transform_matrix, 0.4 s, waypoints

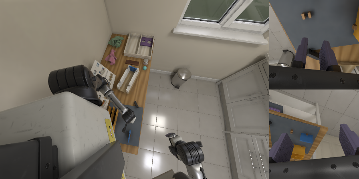R 357 -130 1190, 0 0 -100, 0 -100 0, 94. L 158 113 996, 0 0 -100, -62 78 0, 26. Base. Head 70 69. Camera 179 52 1807, 12 34 -93, 94 -34 0
right matrix: 1.000 0.000 -0.001 0.357 0.000 -1.000 0.000 -0.130 -0.001 0.000 -1.000 1.190; gripper: 0.094
left matrix: -0.781 -0.624 0.003 0.158 -0.624 0.781 -0.001 0.113 -0.001 -0.003 -1.000 0.996; gripper: 0.026
base: 0.000 0.000 0.000
head: 1.223 1.201

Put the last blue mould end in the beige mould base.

right matrix: 1.000 0.000 0.000 0.357 0.000 -1.000 0.000 -0.130 0.000 0.000 -1.000 1.190
left matrix: -0.514 -0.858 0.001 0.106 -0.858 0.514 0.002 -0.014 -0.002 0.000 -1.000 0.984
